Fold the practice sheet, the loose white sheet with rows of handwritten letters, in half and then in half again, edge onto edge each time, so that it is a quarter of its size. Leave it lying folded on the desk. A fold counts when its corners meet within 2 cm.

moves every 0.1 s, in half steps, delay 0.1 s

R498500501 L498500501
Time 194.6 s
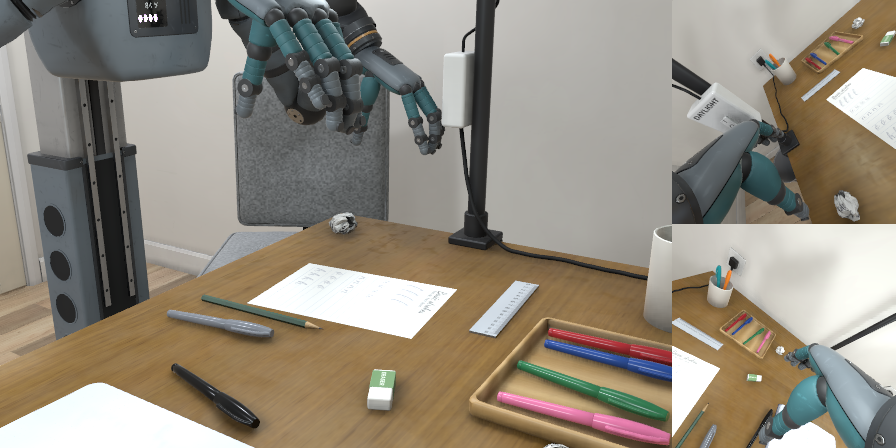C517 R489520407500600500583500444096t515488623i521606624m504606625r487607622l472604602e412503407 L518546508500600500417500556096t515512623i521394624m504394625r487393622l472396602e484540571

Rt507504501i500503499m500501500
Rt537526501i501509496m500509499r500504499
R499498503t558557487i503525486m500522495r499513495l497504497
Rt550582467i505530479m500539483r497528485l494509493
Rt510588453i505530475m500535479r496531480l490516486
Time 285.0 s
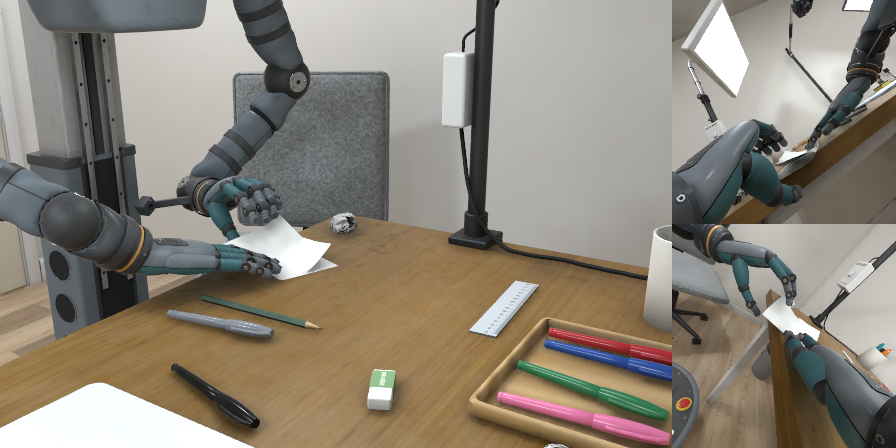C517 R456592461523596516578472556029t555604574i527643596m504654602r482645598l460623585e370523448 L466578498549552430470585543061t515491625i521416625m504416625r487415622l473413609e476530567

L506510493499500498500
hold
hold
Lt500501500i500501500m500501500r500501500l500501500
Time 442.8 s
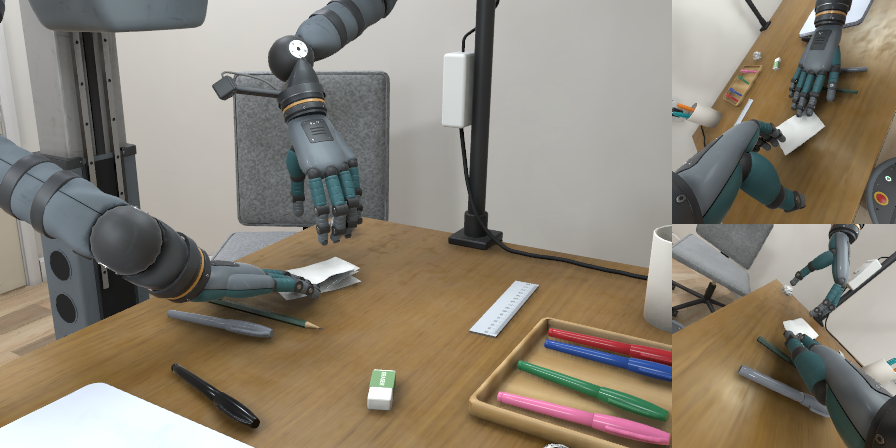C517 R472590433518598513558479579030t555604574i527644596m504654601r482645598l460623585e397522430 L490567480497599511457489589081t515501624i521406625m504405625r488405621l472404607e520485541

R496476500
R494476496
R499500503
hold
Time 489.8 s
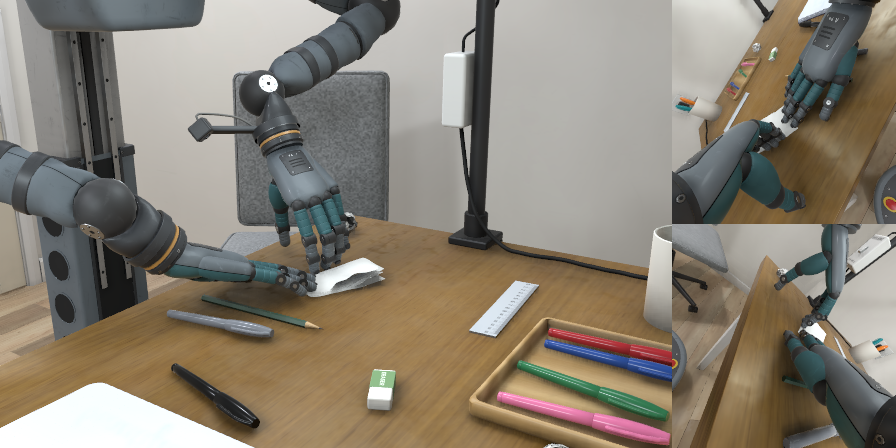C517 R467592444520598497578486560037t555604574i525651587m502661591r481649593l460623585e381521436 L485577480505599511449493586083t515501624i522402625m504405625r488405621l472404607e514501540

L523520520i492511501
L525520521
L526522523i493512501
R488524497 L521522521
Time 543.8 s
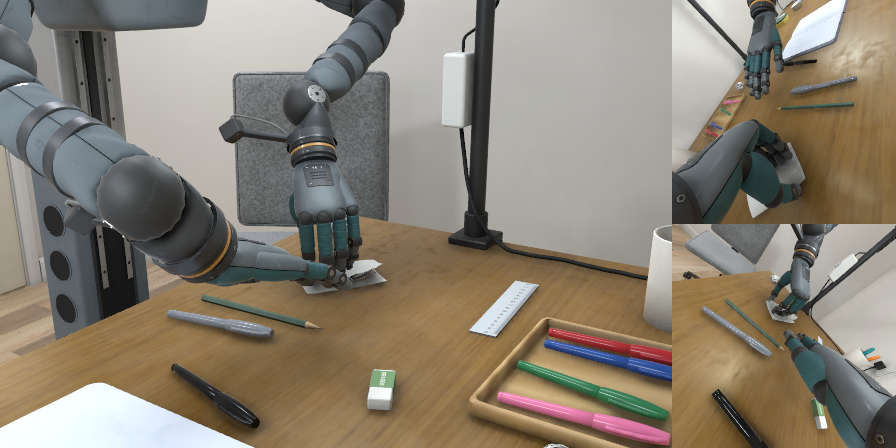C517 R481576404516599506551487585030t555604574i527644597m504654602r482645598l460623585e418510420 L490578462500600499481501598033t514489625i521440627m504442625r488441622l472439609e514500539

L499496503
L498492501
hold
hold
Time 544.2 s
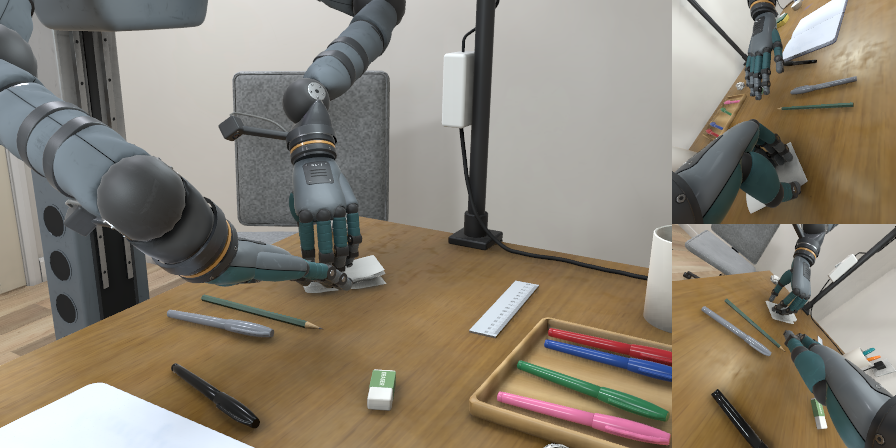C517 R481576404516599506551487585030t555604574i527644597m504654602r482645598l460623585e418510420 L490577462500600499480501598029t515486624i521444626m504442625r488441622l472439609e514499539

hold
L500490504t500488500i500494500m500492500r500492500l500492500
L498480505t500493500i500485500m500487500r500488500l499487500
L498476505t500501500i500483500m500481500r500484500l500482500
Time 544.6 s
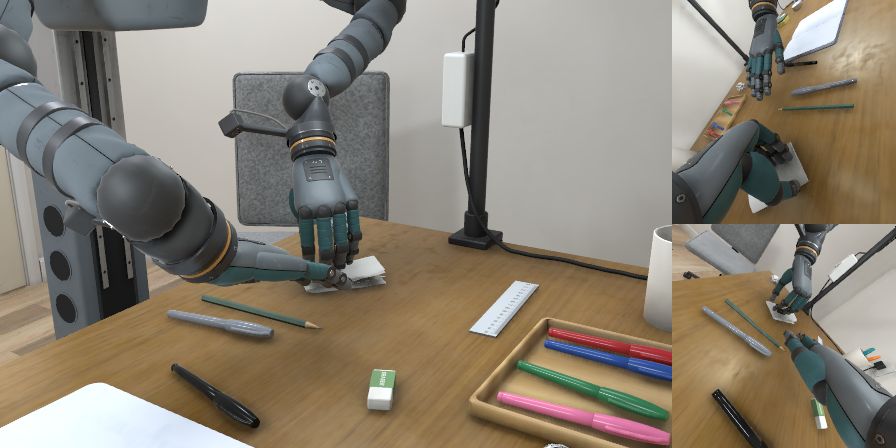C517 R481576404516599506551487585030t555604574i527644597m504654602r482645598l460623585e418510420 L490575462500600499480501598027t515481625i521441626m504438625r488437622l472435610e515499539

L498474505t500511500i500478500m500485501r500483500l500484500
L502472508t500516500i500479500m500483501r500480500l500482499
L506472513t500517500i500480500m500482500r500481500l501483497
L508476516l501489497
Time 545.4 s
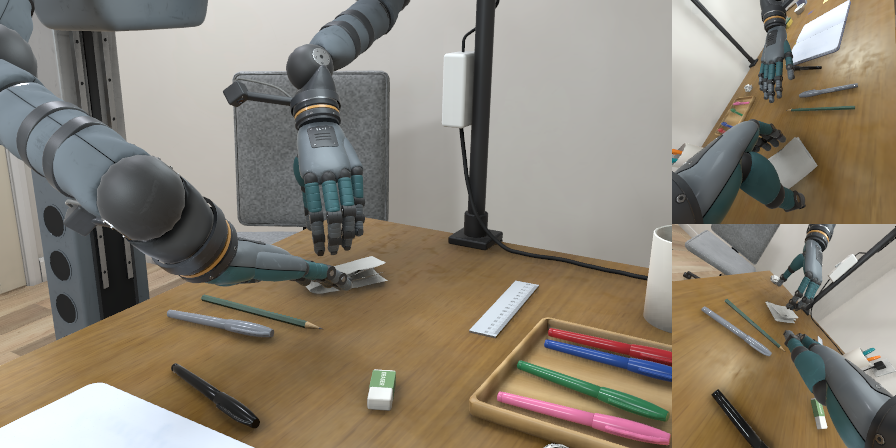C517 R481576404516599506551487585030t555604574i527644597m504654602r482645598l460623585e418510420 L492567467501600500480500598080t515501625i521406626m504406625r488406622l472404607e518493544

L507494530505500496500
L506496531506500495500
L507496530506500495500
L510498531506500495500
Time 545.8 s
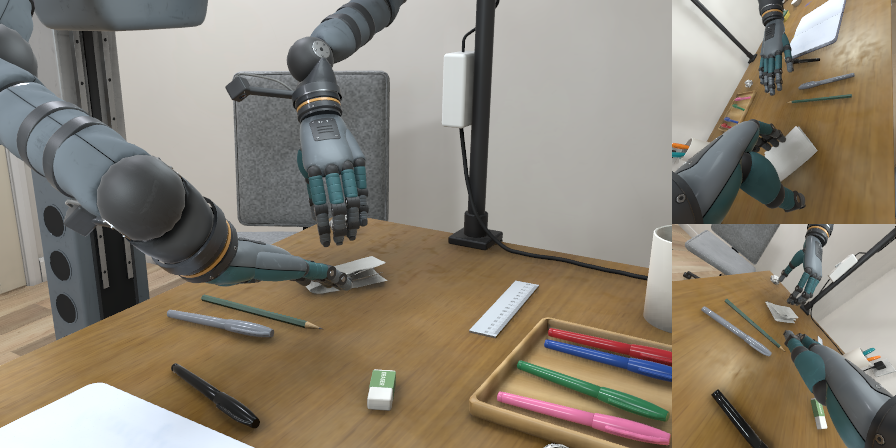C517 R481576404516599506551487585030t555604574i527644597m504654602r482645598l460623585e418510420 L493565473505600505480496598081t515501625i521406626m504406625r488405621l473404607e519490547

L510498531505500496500
L510498531505500496500
L508498527505500496500
L503500516
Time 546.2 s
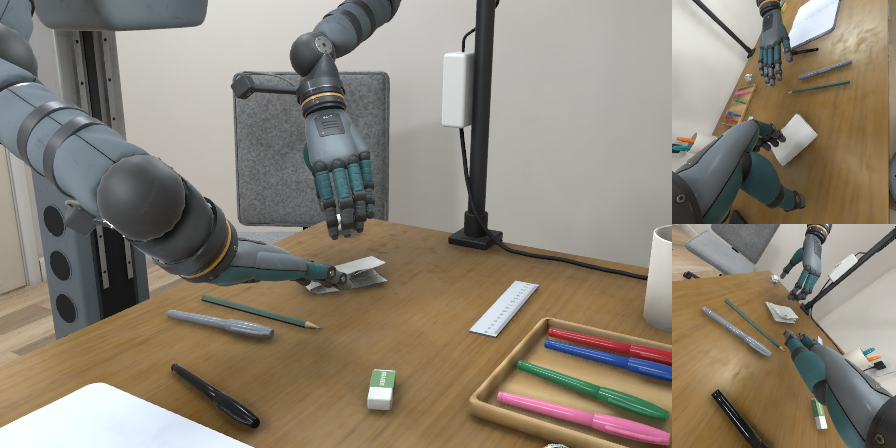C517 R481576404516599506551487585030t555604574i527644597m504654602r482645598l460623585e418510420 L496565479508599508480494598081t515501625i521406626m504406625r488405621l473404607e520488552

hold
L499500503
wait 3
L491500500501498502500
L484502499499494503500e500502487
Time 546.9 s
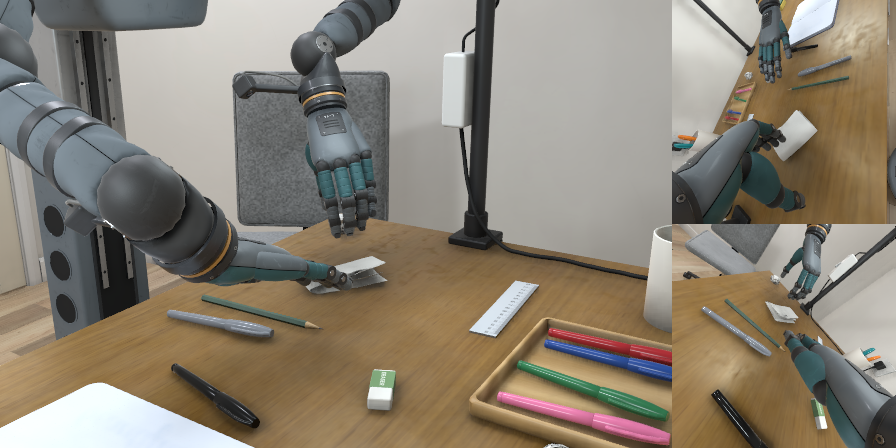C517 R481576404516599506551487585030t555604574i527644597m504654602r482645598l460623585e418510420 L497565481509599509480493598081t515501625i521406626m504406625r488405621l473404607e520488553

L479502499499492503500
L479502499502490504500
L479506499502490504500
L479508497502490504500
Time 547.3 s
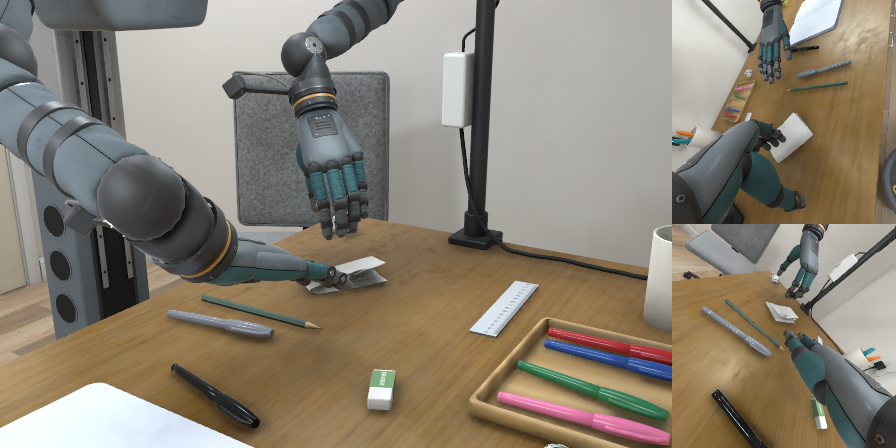C517 R481576404516599506551487585030t555604574i527644597m504654602r482645598l460623585e418510420 L493565480506599510474492596081t515501625i521406626m504406625r488405621l473404607e519489550

L480510496500490504500
L480510496501492506500
L481512498501494506500
L482512500498496505500
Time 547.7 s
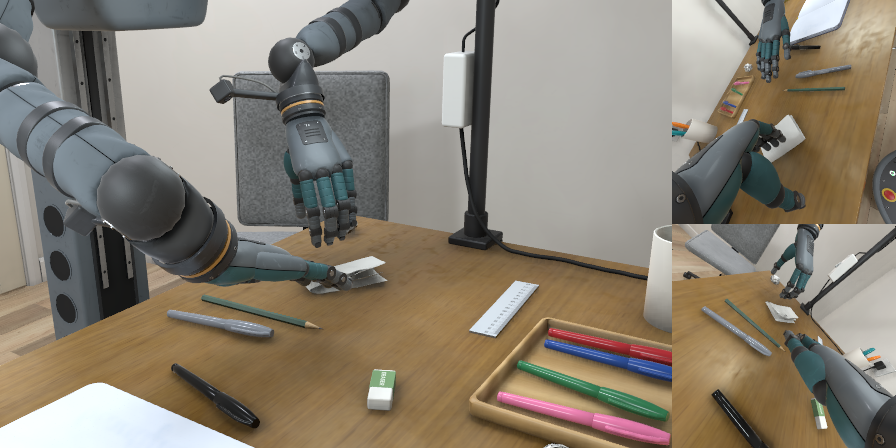C517 R481576404516599506551487585030t555604574i527644597m504654602r482645598l460623585e418510420 L489567479502599511469490594081t515501625i521406626m504406625r488405621l473404607e518493547

L482516500498498505500
L484520499498500505500
L488520499
L493520499
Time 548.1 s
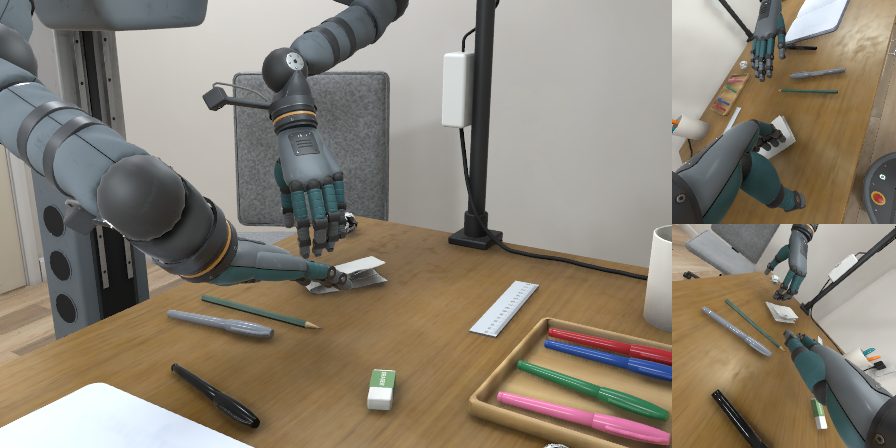C517 R481576404516599506551487585030t555604574i527644597m504654602r482645598l460623585e418510420 L485571478497599511467489594081t515501625i521406626m504406625r488405621l473404607e516496546

L496520500
L496518502
L499510503
hold
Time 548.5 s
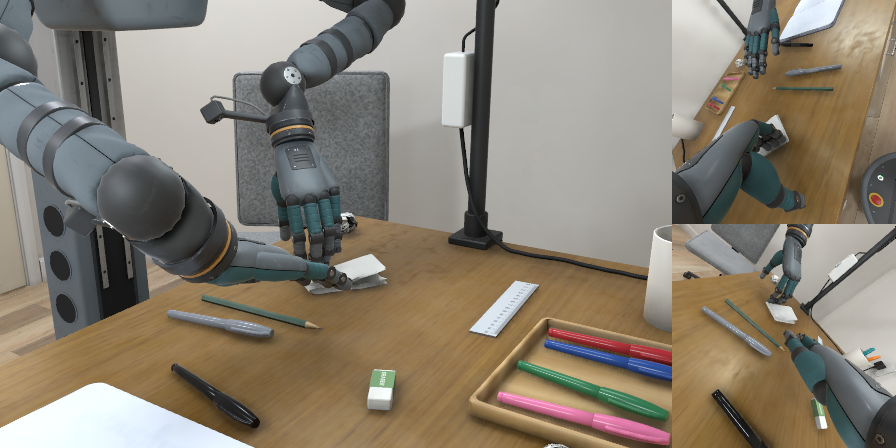C517 R481576404516599506551487585030t555604574i527644597m504654602r482645598l460623585e418510420 L484576478497599510467489594081t515501625i521406626m504406625r488405621l473404607e515499546

hold
hold
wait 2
L498506501
L500510500
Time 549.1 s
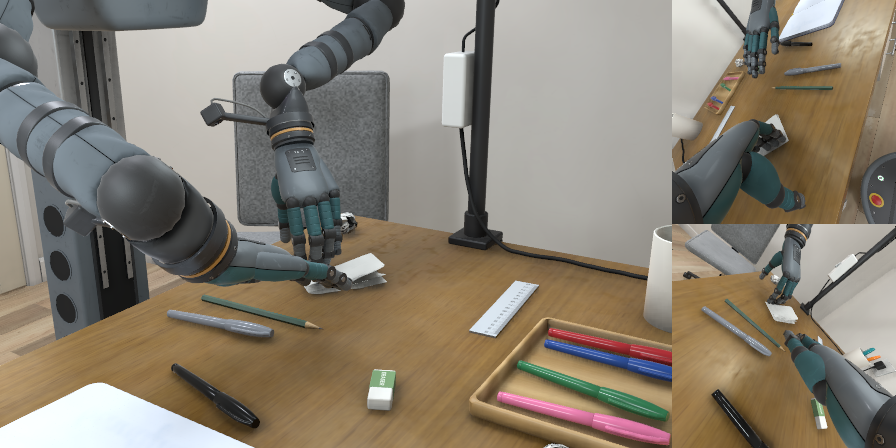C517 R481576404516599506551487585030t555604574i527644597m504654602r482645598l460623585e418510420 L483576478497599510467489594081t515501625i521406626m504406625r488405621l473404607e515500546

L501512502
R499498503 L499512503
Lm500498501
L500512504i500499499
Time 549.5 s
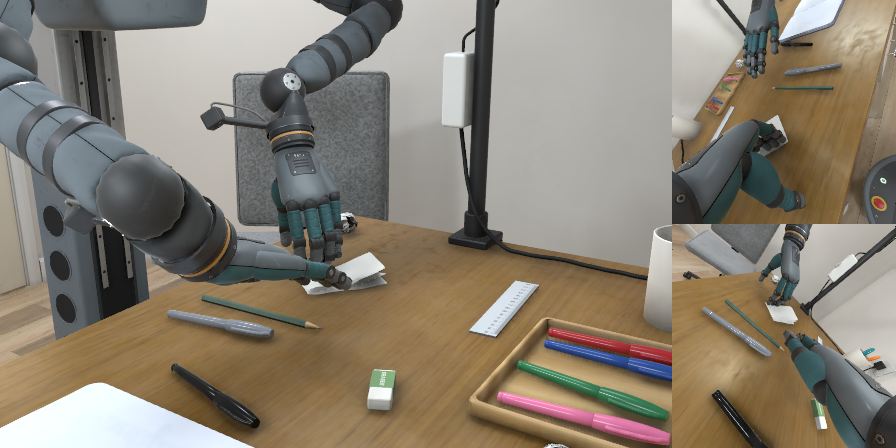C517 R481576405516599506551487585030t555604574i527644597m504654602r482645598l460623585e418510420 L484577477497600509467491594079t515501625i521406626m504407625r488405621l473404607e514500546

Lm500497501
hold
Li500498500m500495502
Li500498500
L499512507i500498500m500494502
hold
Lm500493501
Lm500492501
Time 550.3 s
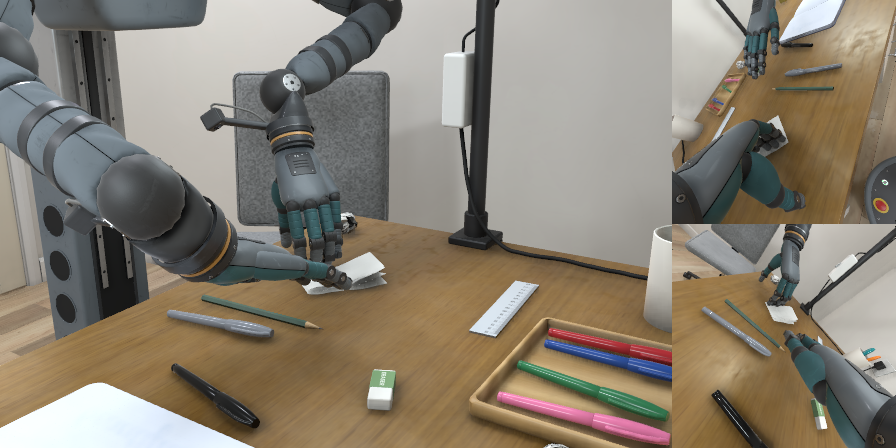C517 R481576405516599506551487585030t555604574i527644597m504654602r482645598l460623585e418510420 L484577477498600508467492594079t515501625i521405625m504409625r488405621l473404607e514501546

hold
Lm500491501
hold
L498508505m500490501
L498504505
L498500505i500501501
L498494505m500492501
L500486504i500501500
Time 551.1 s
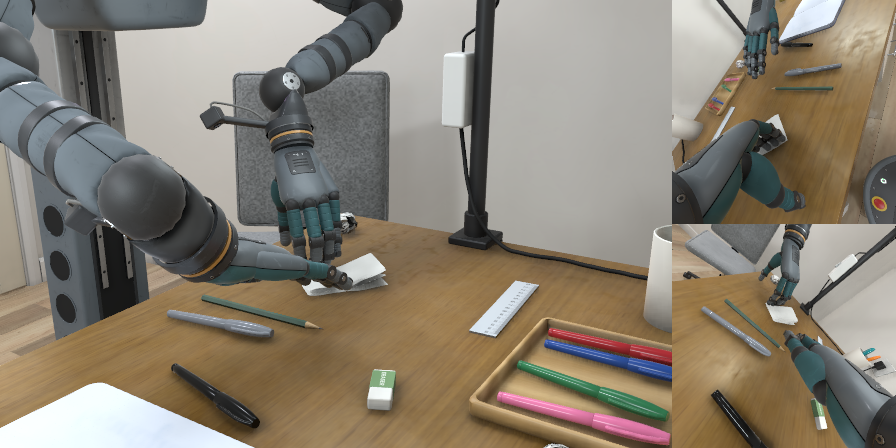C517 R481576404516599506551487585030t555604574i527644597m504654602r482645598l460623585e418510420 L483577477497600509467491594083t515501625i521404625m504403625r488405621l473404607e514501546

L501478502m500499501
L501476502m500504500
L504476503m500507499
L511476506499502498500m500506499
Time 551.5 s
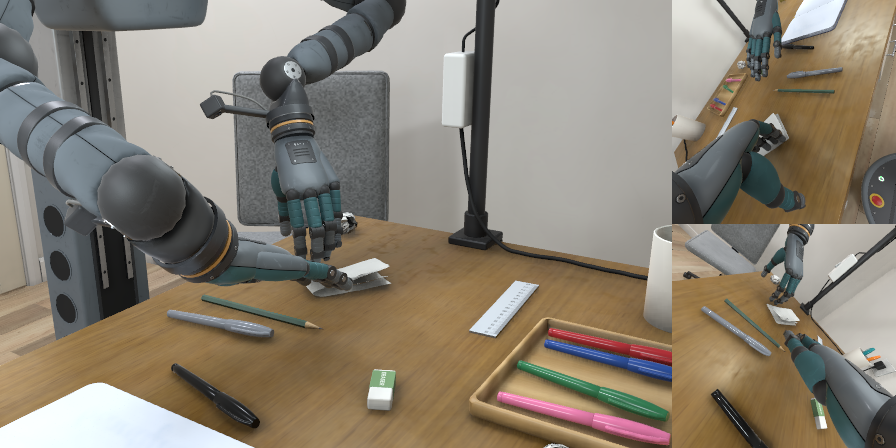C517 R481576404516599506551487585030t555604574i527644597m504654602r482645598l460623585e418510420 L484573478497599510467490594084t515501625i521406625m504398626r488405621l473404607e515498546

L522478509498502496500
L527484511499502494500
L527486511499502494500m500501500
L527488511500502496500
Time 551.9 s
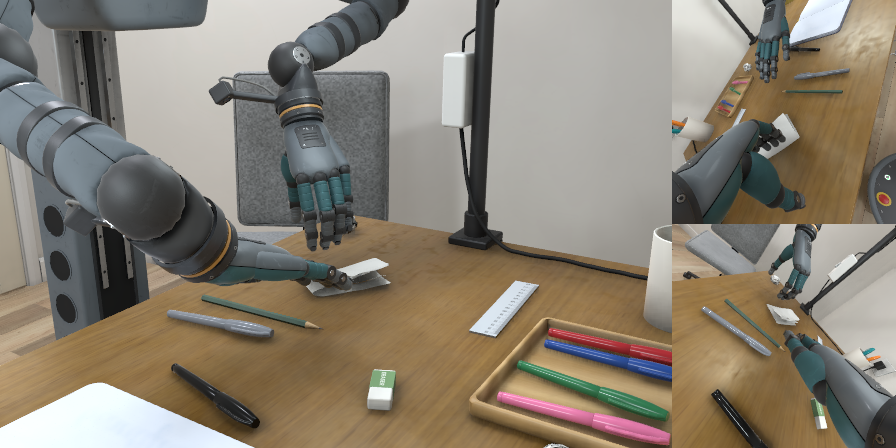C517 R481576404516599506551487585030t555604574i527644597m504654602r482645598l460623585e418510420 L488568479500600509468491594081t515501625i521406625m504405625r488405621l473404607e517495549

L527490511498502496500
L527494510498500496500e508480512
L526494508
L523494507501500497500
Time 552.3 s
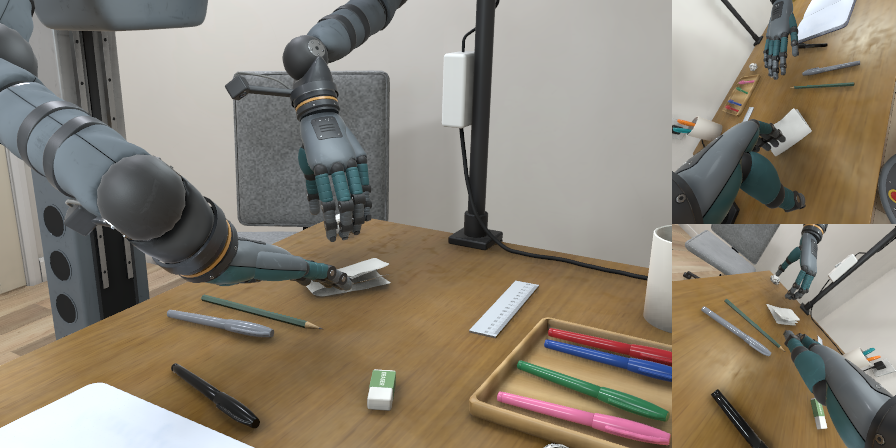C517 R481576404516599506551487585030t555604574i527644597m504654602r482645598l460623585e418510420 L494566481503600509469493595081t515501625i521406625m504406625r488405621l473404607e519491553

L518498509501500497500
L511500508
hold
hold
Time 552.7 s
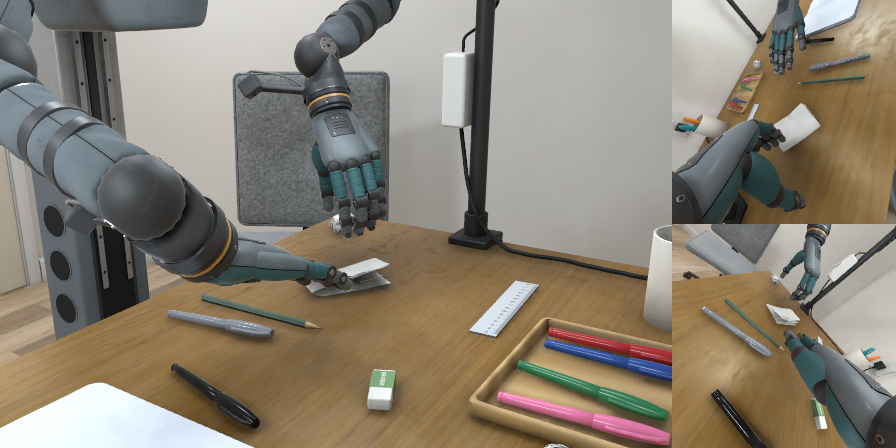C517 R481576404516599506551487585030t555604574i527644597m504654602r482645598l460623585e418510420 L498565482504600509468493595081t515501625i521406625m504406625r488405621l473404607e519489555

hold
L502500495t500496500i500506500m500505500r500506500l500505502
L506500489498500501500t500490500i500512500m500511500r500512500l500510502
L508500485t500490500i500512500m500512500r500512500l500511502
L508500485497500499500t500490500i500505500m500505500r500505500
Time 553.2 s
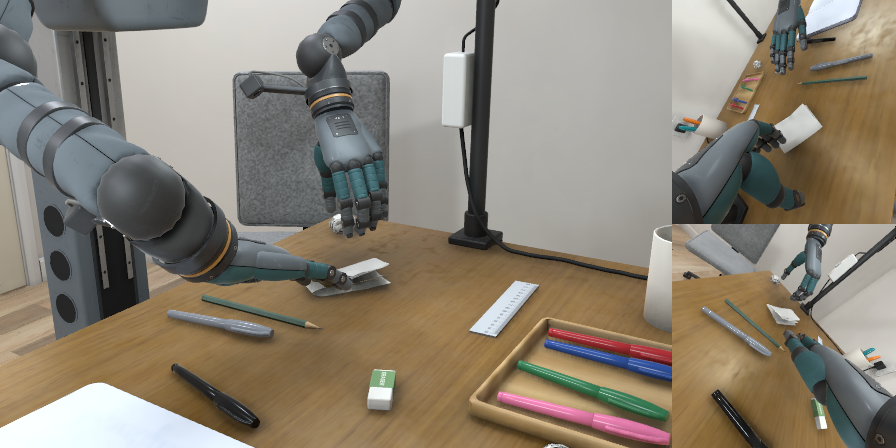C517 R481576404516599506551487585030t555604574i527644597m504654602r482645598l460623585e418510420 L499566481504600509468493595071t515497625i521411625m504410626r488411621l473410609e519489554

L508500485t500497500i500503500m500504500r500503500
L508502485498498501500t500498500i500502500l500501500
L509502482m500501500
L509502482498500501500t501489499i500506500m500503499
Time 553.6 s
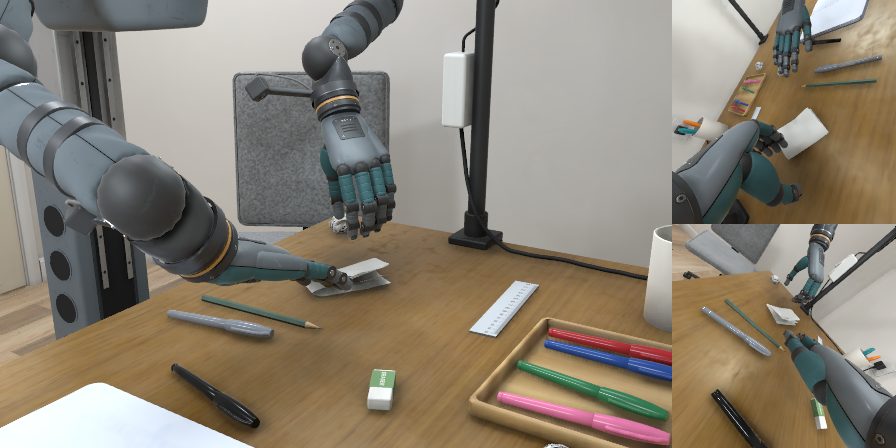C517 R481576404516599506551487585030t555604574i527644597m504654602r482645598l460623585e418510420 L501566478504600508468494595057t515489625i521418625m504417626r488418621l473416609e519489552

L509504482496500502500t500500499i500501500m500501500
L508504483495500503500t501491499i500505500m500503500
L510506484495500503500t500504500i500497500m500499500
L512506483495500503500
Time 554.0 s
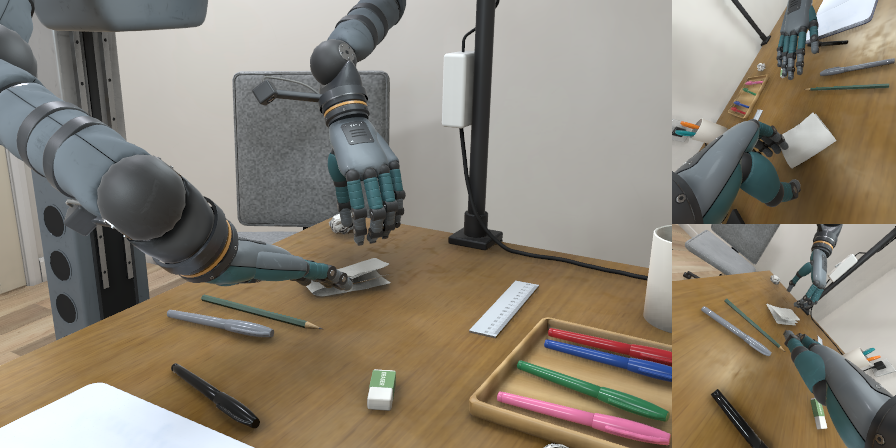C517 R481576404516599506551487585030t555604574i527644597m504654602r482645598l460623585e418510420 L504567473502600505468496595049t515485624i521422625m504420625r488418621l473417609e519489550

L509508482495500503500m500499500
L508512485495500503500i500499500
L506516489496500502500
L503518492
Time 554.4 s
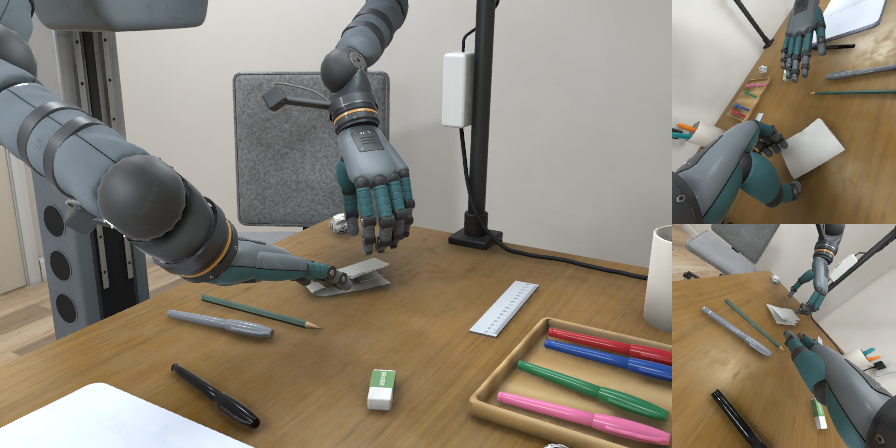C517 R481576404516599506551487585030t555604574i527644597m504654602r482645598l460623585e418510420 L506569468500600502468498595053t515487624i521419625m504419625r488418621l473417609e519491548

L502518495
L500518496
L501518497
L502518499
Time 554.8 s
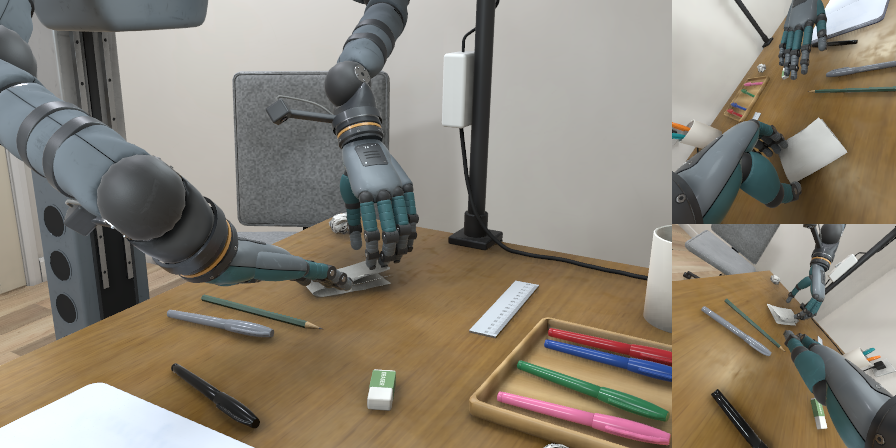C517 R481576404516599506551487585030t555604574i527644597m504654602r482645598l460623585e418510420 L507573466500600501468499595053t515487624i521420625m504420625r488418621l473417609e518493546

L502518499e498504490
L502514499
L500508500
hold
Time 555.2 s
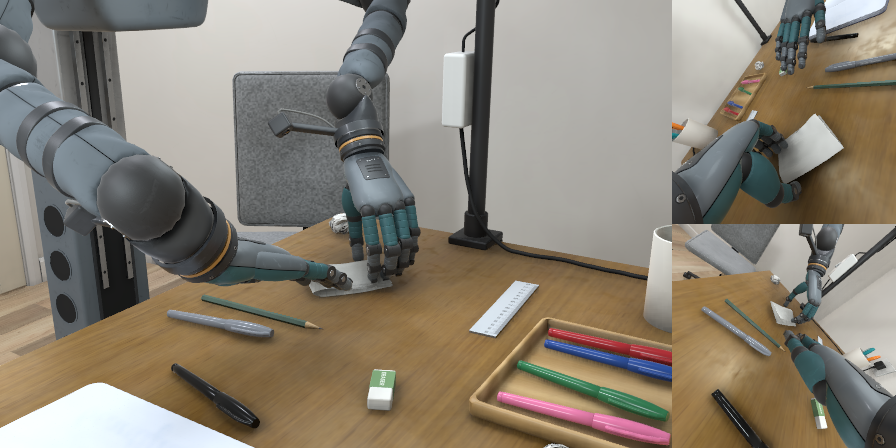C517 R481576404516599506551487585030t555604574i527644597m504654602r482645598l460623585e418510420 L508577466500600501468499595053t515487624i521420625m504420625r488418621l473417609e517495544

hold
hold
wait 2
L501498502
hold
